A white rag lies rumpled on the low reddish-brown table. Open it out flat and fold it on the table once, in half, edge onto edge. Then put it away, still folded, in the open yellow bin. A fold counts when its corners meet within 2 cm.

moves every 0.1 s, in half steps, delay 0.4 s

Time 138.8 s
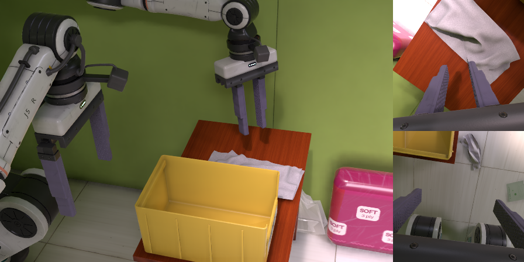C536 R452643410500600500473500404128e422606348 L527672482509599487413502451035e451600518

hold
L500500500500496500500
L496508500501480502500
L492516498504462503496
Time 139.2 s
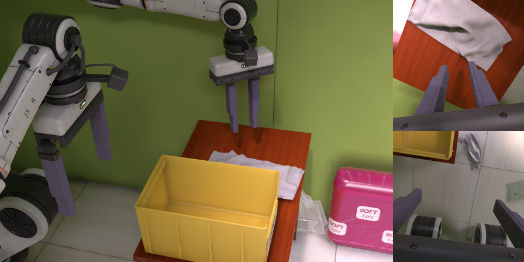C536 R452643410500600500473500404128e422606348 L522672484503600492405500467035e451599519

L488522495504446503500
L485524494504434503500e494510501
L483528494503428505500e495510498
L484528495503428505496
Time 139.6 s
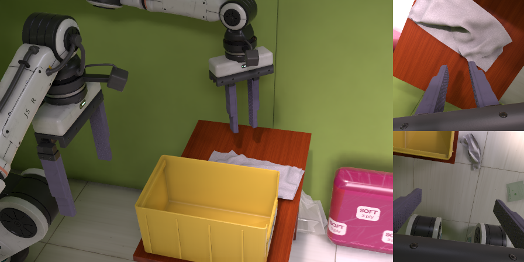C536 R452643410500600500473500404128e422606348 L521673485503600492408500461035e450600519

L484528495503430505500
L484528495503434505500
L489530497504452503500
L495530498503472501500
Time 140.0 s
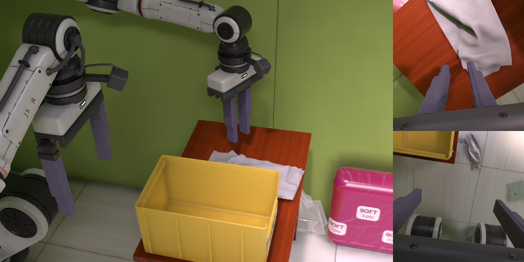C536 R452643410500600500473500404128e422606348 L519677483503600496431499428031e449602519

L496528502500488500500
L499524498500498500487
L500514500500500500500
L500504500
